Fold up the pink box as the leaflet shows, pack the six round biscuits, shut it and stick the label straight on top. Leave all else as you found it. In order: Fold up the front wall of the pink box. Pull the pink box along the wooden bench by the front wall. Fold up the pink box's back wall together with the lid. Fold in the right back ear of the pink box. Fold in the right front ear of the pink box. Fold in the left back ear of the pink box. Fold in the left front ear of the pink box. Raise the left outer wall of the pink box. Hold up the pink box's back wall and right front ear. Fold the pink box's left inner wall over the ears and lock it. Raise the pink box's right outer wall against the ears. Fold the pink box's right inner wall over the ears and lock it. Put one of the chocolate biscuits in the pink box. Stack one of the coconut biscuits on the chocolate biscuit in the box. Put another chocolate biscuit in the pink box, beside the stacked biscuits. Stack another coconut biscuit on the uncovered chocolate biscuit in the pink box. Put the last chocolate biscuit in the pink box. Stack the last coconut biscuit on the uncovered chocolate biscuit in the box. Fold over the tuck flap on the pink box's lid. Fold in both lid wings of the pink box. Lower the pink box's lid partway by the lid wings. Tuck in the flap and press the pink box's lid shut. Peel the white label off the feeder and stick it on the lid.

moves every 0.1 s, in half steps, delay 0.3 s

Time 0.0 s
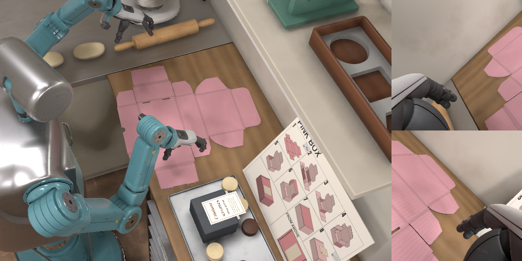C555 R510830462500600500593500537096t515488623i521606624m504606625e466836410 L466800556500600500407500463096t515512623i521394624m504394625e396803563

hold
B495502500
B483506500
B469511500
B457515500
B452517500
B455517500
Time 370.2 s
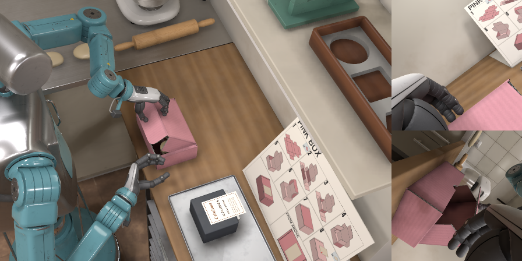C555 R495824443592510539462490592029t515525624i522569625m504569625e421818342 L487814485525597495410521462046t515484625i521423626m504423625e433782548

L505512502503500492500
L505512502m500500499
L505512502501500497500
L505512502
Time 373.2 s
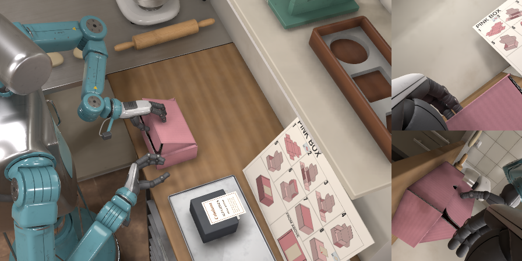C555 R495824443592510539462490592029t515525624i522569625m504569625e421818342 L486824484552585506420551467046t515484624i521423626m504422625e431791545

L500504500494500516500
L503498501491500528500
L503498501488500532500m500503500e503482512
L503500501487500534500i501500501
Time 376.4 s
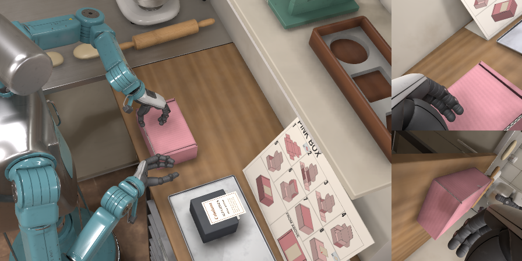C555 R504822441594523526468532589029t515525624i522569625m504569625e426828356 L484821486491598484404487474046t515483625i521423626m504422626e431783551

R527492492463506501500 L496482526502530495500
R526490495462506499500e577494531 L495482528502528495500
R526492495461506500500 L496482530503528497500
R525492493461506500500e579482531 L497484532505528496500
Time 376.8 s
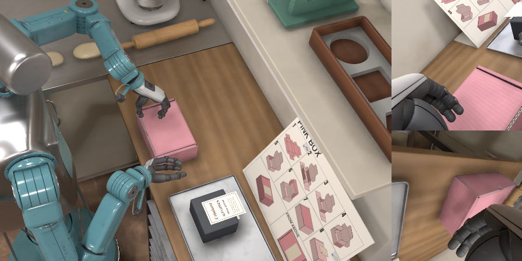C555 R510820439595528515472555579029t515525624i522569625m504569625e440829363 L483817491492599488401491495046t515483625i521423626m504423626e426778557

R524490496462504499500e585466519 L496486535504528494500
R524490494462504499500e588454511 L493488538502530495500
R523490492463506501500e581452515 L494488540503530497500
R521490493463506501500e571454521 L496490541503528497500
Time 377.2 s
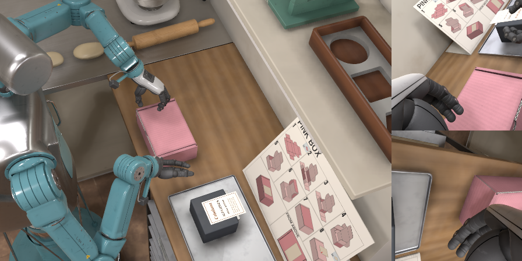C555 R514818438596529505475573564029t515525624i522569625m504569625e456824369 L482814497493600493401494513046t515483625i521423626m504423626e419776564

R520490496462506499500e562458527 L494492542502528495500
R519490494462506499500e555460530 L493494544502528495500
R517490495462506499500e549462531 L493494549505530496500
R514488496463504501500e556444523 L494494551505530496500
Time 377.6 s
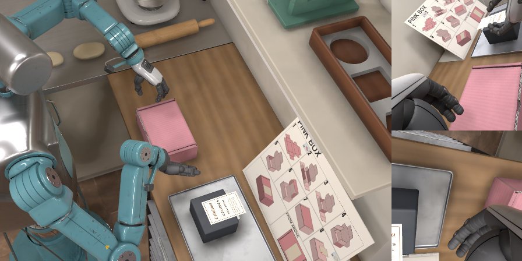C555 R519816436596528493478588543029t515525624i522569625m504569625e471815373 L481811506495600496406497533046t515483625i521423626m504423626e411774569

R511488500463502501500e576402513 L494496551502528495500
R509486496462504499500e584366507 L494498555502528495500
R509490490470506500500e561384508 L495500544503524497500
L497500523
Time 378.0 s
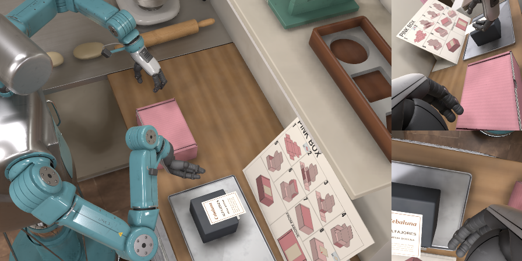C555 R522813435596523482480597515029t515525624i522569625m504569625e484802377 L480810518499600499416500554046t515483625i521423626m504423626e403773573

R501500497496502502500
hold
hold
hold
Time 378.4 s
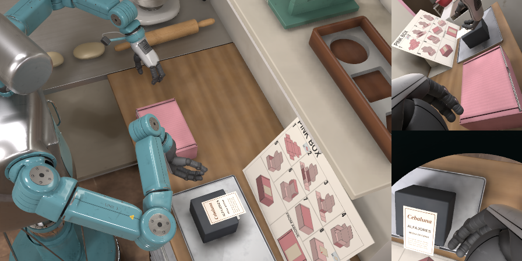C555 R523812434595520477480598505029t515525624i522569625m504569625e492787378 L479810522500600500421500561046t515483625i521423626m504423626e400772574

hold
hold
R501500502
hold
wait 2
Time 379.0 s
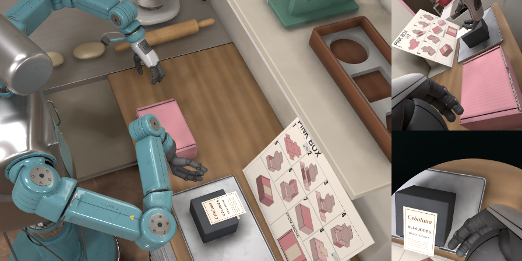C555 R523812434595521477480598505029t515525624i522569625m504569625e492787379 L479810522500600500421500561046t515483625i521423626m504423626e400772574

B503499505
B512497520
B523496537
B530495549
R503502503 B531495550
B525496540
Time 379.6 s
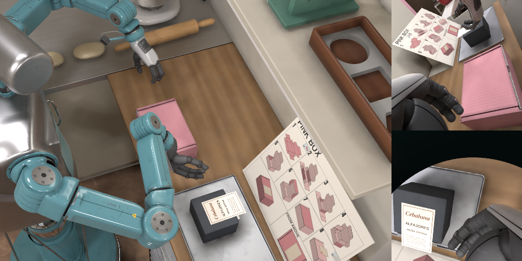C555 R526812440596520481480598505029t515525624i522569625m504569625e500787386 L479810526500600500418500558046t515483625i521423626m504423626e398772576

B514498522
hold
hold
hold
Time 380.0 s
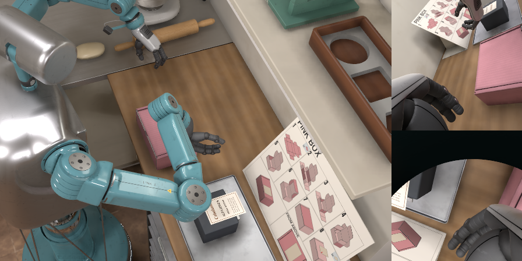C555 R538812462598521494479598501029t515525624i522569625m504569625e517787402 L480810541500600500411500546046t515483625i521423626m504423626e392772579

hold
hold
hold
hold
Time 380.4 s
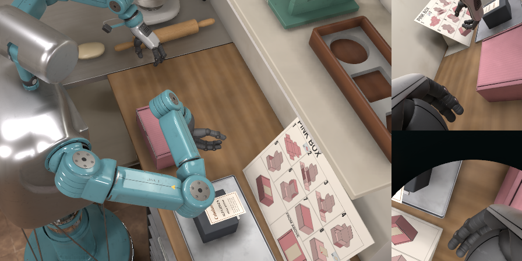C555 R537812462598521494479598502029t515525624i522569625m504569625e516787402 L479810541500600500411500546046t515483625i521423626m504423626e392772579

R507506497500514500500e507478512
R515510494500530500500e512462523
R519510494500536500500e513460529
R516512493500536500500e508468529
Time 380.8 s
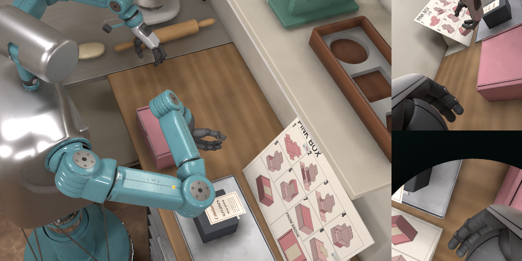C555 R537812462598521493479598502029t515525624i522569625m504569625e517786403 L479810541500600500411500546046t515483625i521423626m504423626e392772579

R517512490500536500500e505474526
R517512488500538500500e502478525
R517514488501536502500e502484523
R516514491501536502500e502488523
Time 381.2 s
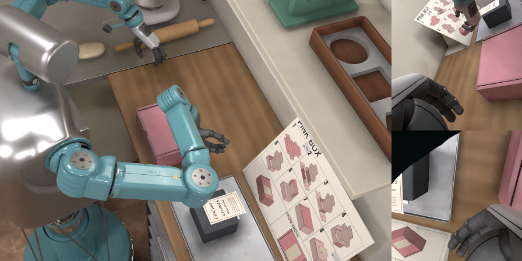C555 R541815459593520469481598507029t515525624i522569625m504569625e519779409 L479810541500600500411500546046t515483625i521423626m504423626e392772579

R517514488500536500500
R514514487500536500500e498494521
R514514487502536499500
R514512487502536499500e497494519
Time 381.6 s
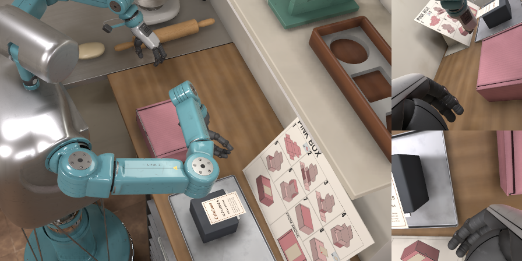C555 R544818456581521445483598512029t515525624i522569625m504569625e519777414 L479810541500600500411500546046t515483625i521423626m504423626e392772579

R515516485500536500500
R515516485500536500500e497492519
R512518484501536502500e499490518
R514514483500536500500e498488516
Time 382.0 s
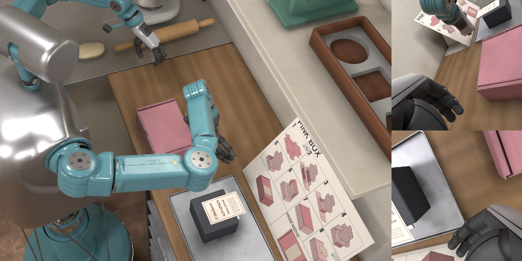C555 R547821452562520424488598516029t515525624i522569625m504569625e518776418 L479810541500600500411500546046t515483625i521423626m504423626e392772579

R513516481500536500500e498490516
R513514481502536499500
R512516482502536499500e497494517
R509518481500536500500
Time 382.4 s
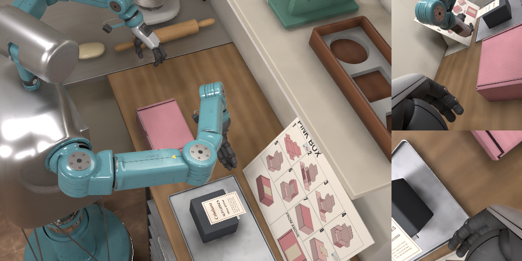C555 R548824448542520412492598518029t515525624i522569625m504569625e518774422 L479810541500600500411500546046t515483625i521423626m504423626e392772579

R511516480500534500500e495496519
R510518478500534500500
R512516477502536499500
R507518477500534500500
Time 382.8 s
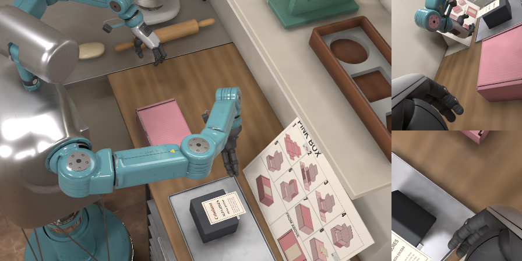C555 R550828443515520403497598520029t515525624i522569625m504569625e517774425 L479810541500600500411500546046t515483625i521423626m504423626e392772579

R504510485500522500500
hold
R500500500
hold
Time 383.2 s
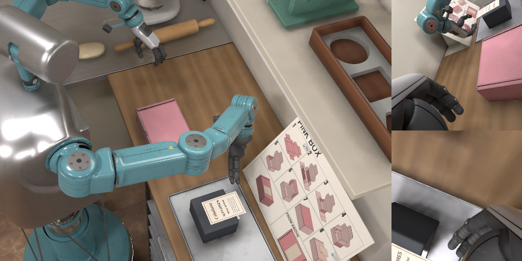C555 R551831439493520402502598520029t515525624i522569625m504569625e515776429 L479810541500600500411500546046t515483625i521423626m504423626e392772579

hold
R500506480
R497510460
R498512451
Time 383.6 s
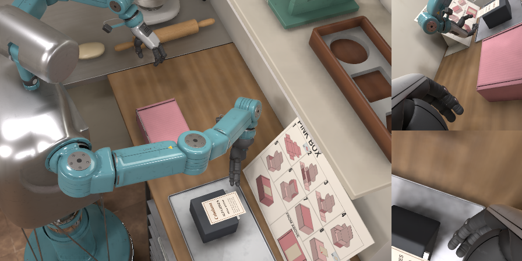C555 R551831438492521402502598521029t515525624i522569625m504569625e515776429 L479810541500600500411500546046t515483625i521423626m504423626e392772579

R497510458
R496506471
R498504481
R500504489
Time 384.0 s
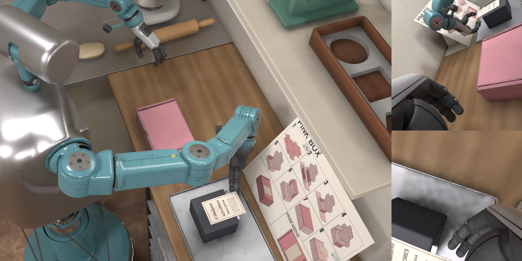C555 R550833430493521402502598521029t515525624i522569625m504569625e518776418 L479810541500600500411500546046t515483625i521423626m504423626e392772579

hold
hold
hold
Rt500505500i500495500m500495500
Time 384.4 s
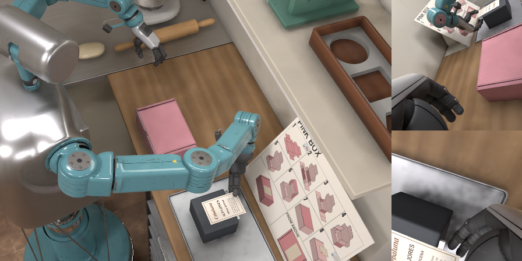C555 R550834428492521402502598521029t515525624i522569625m504569625e519776415 L479810541500600500411500546046t515483625i521423626m504423626e392772579

hold
Ri500494500m500495500
Rt500504500i500494500m500494500
Rt500504500i500494500m500495500
Rt500504500i500494500m500494500
Rt500504500i500494500m500494500
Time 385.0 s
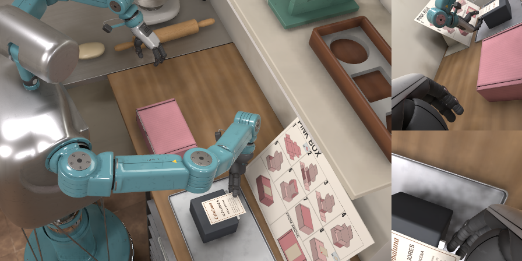C555 R550834428492521402502598521018t516530624i522562626m504563626e519776415 L479810541500600500411500546046t515483625i521423626m504423626e392772579

Rt499504500i500494500m500494500
Rt499504500i500494500m500494500
Rt500505500m500495500
Rt500505500i499497499
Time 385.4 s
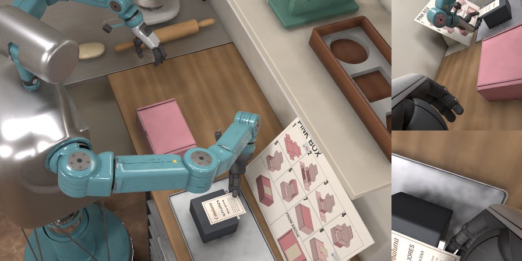C555 R550834428492521402502598521008t516534624i522556626m504557626e519776415 L479810541500600500411500546046t515483625i521423626m504423626e392772579

Rt500505500
Rt500503499i499496499m500498499
Rt501509497i500493498m500496498
Rt502514494i499489496m501494497
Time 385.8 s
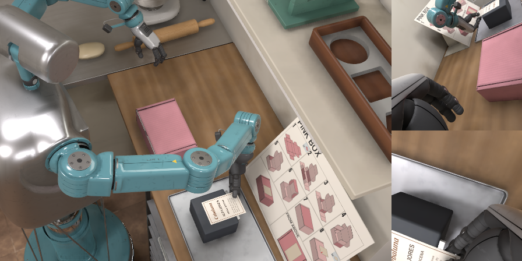C555 R550834428492521402502598521000t515538625i521551626m504552626e519776415 L479810541500600500411500546046t515483625i521423626m504423626e392772579

Rt502516494i499489496m501494497
Rt502517494i499488495m501493497
hold
Ri498489496
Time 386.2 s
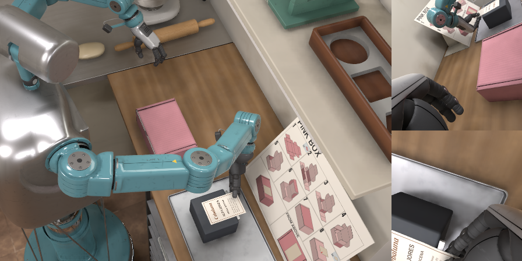C555 R550834428492521402502598520000t515539624i521550625m504551626e519776415 L479810541500600500411500546046t515483625i521423626m504423626e392772579

R501498502i497491496
R504496500
R507496501
R510498502
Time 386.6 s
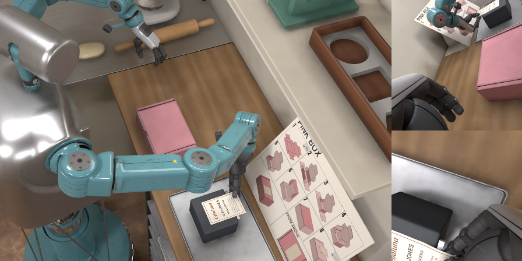C555 R550834428492521402502598520000t515539625i522548625m505550626e519776415 L479810541500600500411500546046t515483625i521423626m504423626e392772579

R509498505
R506498504
hold
hold
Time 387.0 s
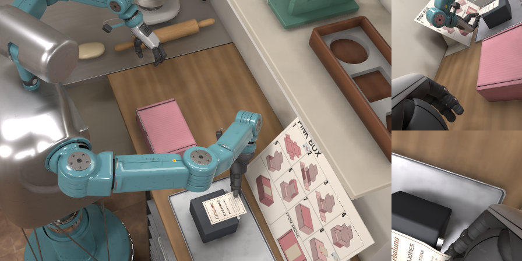C555 R551833428492521402502598521000t515538625i521547625m505550626e518776417 L479810541500600500411500546046t515483625i521423626m504423626e392772579

hold
hold
hold
R499500498t502518493i499493497
hold
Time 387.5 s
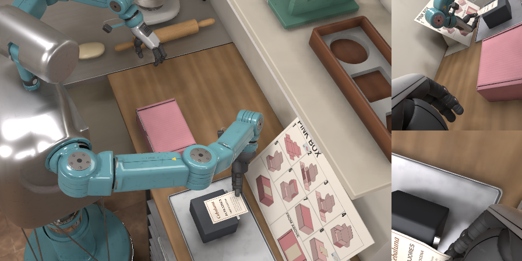C555 R552833428492521402502598521000t515538625i521547625m505550626e518776417 L479810541500600500411500546046t515483625i521423626m504423626e392772579

hold
hold
R503494501
R508488503t502516494i499495498m500495497
R509478505
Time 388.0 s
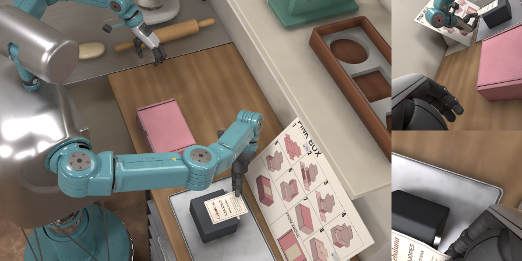C555 R552833428492521402502598521000t515538625i521547625m505550626e518776417 L479810541500600500411500546046t515483625i521423626m504423626e392772579

R510472507
R507464506t502515495m500496498
R505458507i500495498
R503454507e503468503
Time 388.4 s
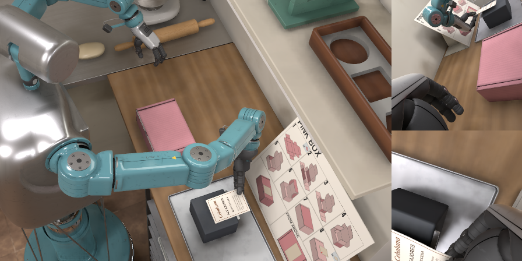C555 R554829429492521402502598521000t515538625i520548625m505550625e519774418 L479810541500600500411500546046t515483625i521423626m504423626e392772579

R500456509i500496499
R498472505
hold
hold
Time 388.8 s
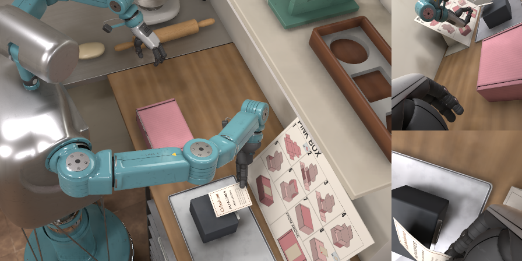C555 R554820431492521402502598521000t515538625i521548625m504550625e519768419 L479810541500600500411500546046t515483625i521423626m504423626e392772579

R500500500i499493497
hold
R499496503500492500500e501486497
R495492509499480498500
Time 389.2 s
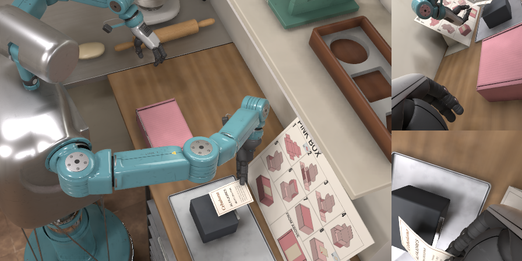C555 R554819431492521402502598521000t515539624i521550626m504550625e519768419 L479810541500600500411500546046t515483625i521423626m504423626e392772579

R492490512498470496500e503466488
R490490513498466496500e504462489
R489490516499466498500
R489490516499466498500
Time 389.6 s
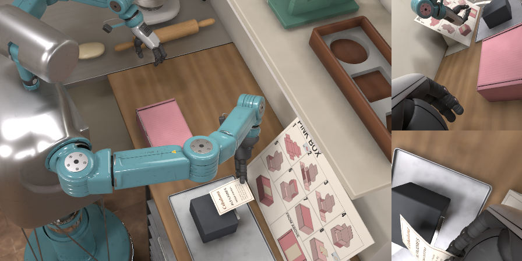C555 R554818432505520402501598520000t515539624i521550625m504550625e520764417 L479810541500600500411500546046t515483625i521423626m504423626e392772579

R490490517499466498500
R488492518501466497500
R487494519500466496500
R487492519500466496500e499478494
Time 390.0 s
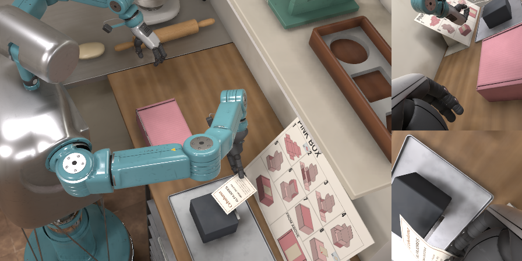C555 R552815436530519406498598519000t515539624i521550625m504550625e520758415 L479810541500600500411500546046t515483625i521423626m504423626e392772579

R487492521501466497500
R487492521499466498500
R487494521499466498500
R487494521501466497500
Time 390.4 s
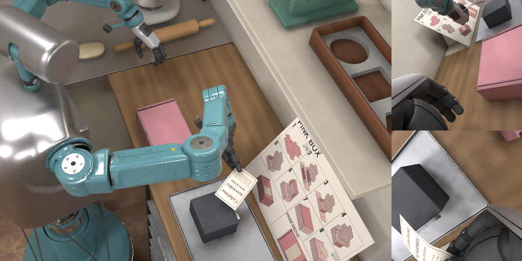C555 R550814441555518419495598519000t515539624i521550625m504550625e520754413 L479810541500600500411500546046t515483625i521423626m504423626e392772579

R486494524501466497500
R485496524501466497500
R485498524501466497500
R486496522503466497500
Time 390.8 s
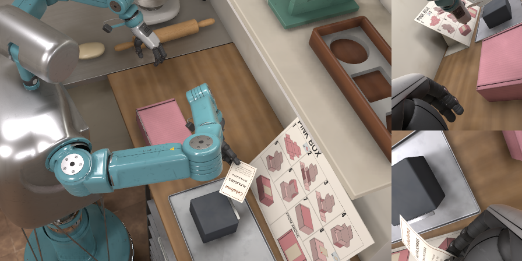C555 R549812445572517433493598517000t515539624i521550625m504550625e520752412 L479810541500600500411500546046t515483625i521423626m504423626e392772579

R486496522503466497500
R484496523501466497500
R485498524501466497500
R485498526503466497500
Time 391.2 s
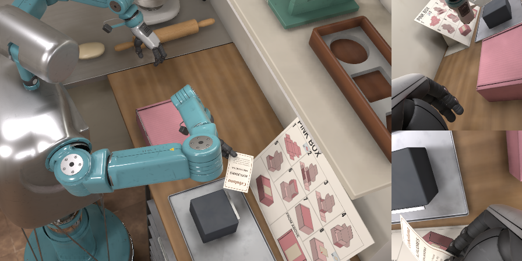C555 R546812451587516453491598517000t515539624i521550625m504550625e520750410 L479810541500600500411500546046t515483625i521423626m504423626e392772579

R485498524503464497500
R482498523502464499500
R482498523502466499500
R483500525504466498500
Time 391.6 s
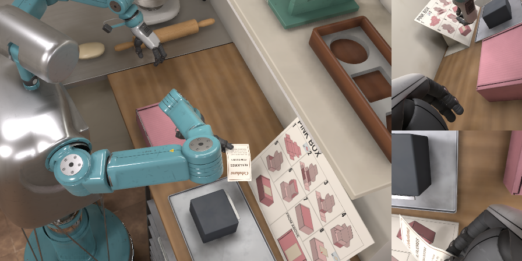C555 R543811458597514480489598516000t515539624i521550625m504550625e520749408 L479810541500600500411500546046t515483625i521423626m504423626e392772579

R483500525504466498500
R482500523504466498500
R482500523504464498500
R484502523504464498500
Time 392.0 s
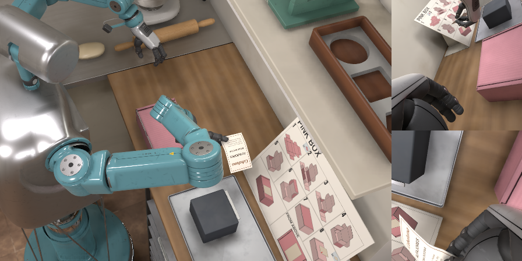C555 R539811463599514501486598515000t515539624i521550625m504550625e520749404 L479810541500600500411500546046t515483625i521423626m504423626e392772579

R484502523502466499500
R482500523502466499500e497494479
R482500523504466498500
R480502524504464498500
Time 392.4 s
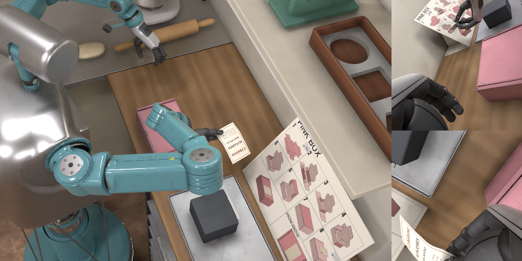C555 R535811469596512526484598513000t515539624i521550625m504550625e520750400 L479810541500600500411500546046t515483625i521423626m504423626e392772579

R481504521503464501500
R479504522503464501500e497518464
R479504522504466500500e498526461
R478504520504466500500e496530462
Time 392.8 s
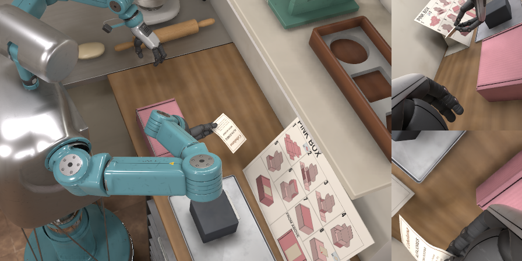C555 R531811475586511550481598511000t515539624i521550625m504550625e520749395 L479810541500600500411500546046t515483625i521423626m504423626e392772579

R480504520503466501500t500513495i500492497m500496498e496528460
R478502520503464501500
R478504519504464500500e493522464
R477504517505464502500e491524469
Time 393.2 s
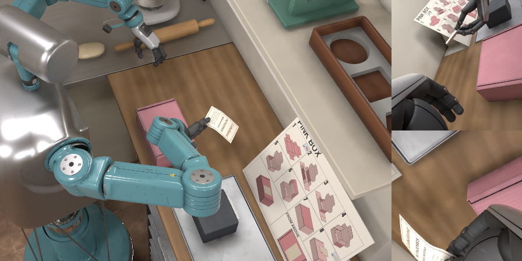C555 R526812480571510569478597508000t515540624i521550625m504550625e519755387 L479810541500600500411500546046t515483625i521423626m504423626e392772579

R477506517503466503500e492520473
R478504519503466501500
R477506517503464501500e496502486
R475506513501464502500
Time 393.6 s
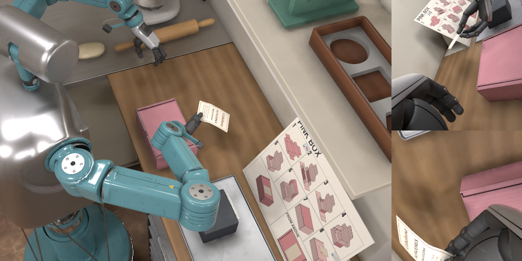C555 R520813485552509585475597505000t515539624i522550625m504550626e518759381 L479810541500600500411500546046t515483625i521423626m504423626e392772579

R475506513502466504500e498496496
R473506514503466503500e500492500
R473508512503464503500e502480510
R470506511501464502500
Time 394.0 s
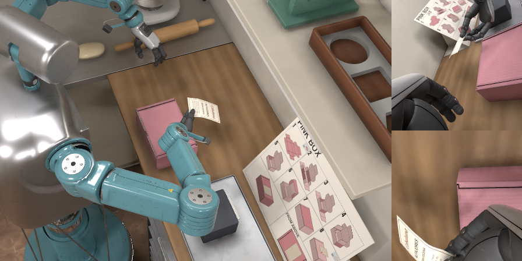C555 R514814488529508596473596500000t515540624i522550625m504550626e517759379 L479810541500600500411500546046t515483625i521423626m504423626e392772579

R479504507501472502500
R491502504
Re501498502
hold
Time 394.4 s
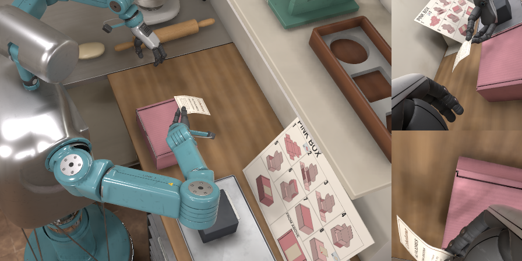C555 R508815491505507600472596495000t515540624i522550625m504550626e518752383 L479810541500600500411500546046t515483625i521423626m504423626e392772579

hold
hold
B499500499
B490500496
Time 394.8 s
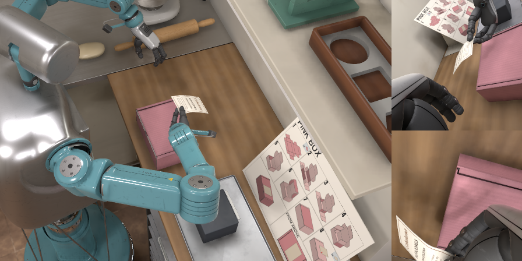C555 R507815491504507600472596495000t515540624i522550625m504550626e518751384 L479810541500600500411500546046t515483625i521423626m504423626e392773579

B475500491
B462500485
B456500483
B459500484
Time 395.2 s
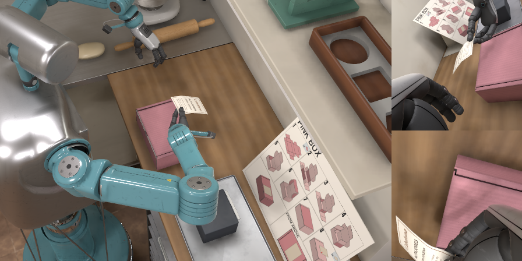C555 R505816488505507600472596495000t515540624i522550625m504550626e513751380 L477811538499600500412500547046t515483625i521423626m504423626e390773576

B472500489
B489500496
hold
hold
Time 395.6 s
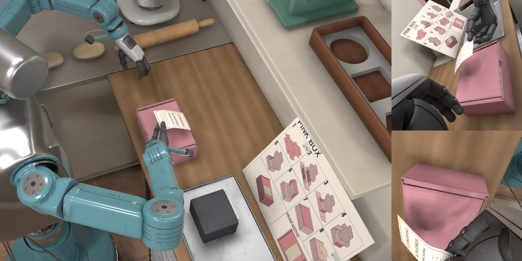C555 R491815473510506599472596496000t515540624i522550625m504550626e496751366 L465810524500600500414500551046t515483625i521423626m504423626e382773568

hold
hold
hold
hold
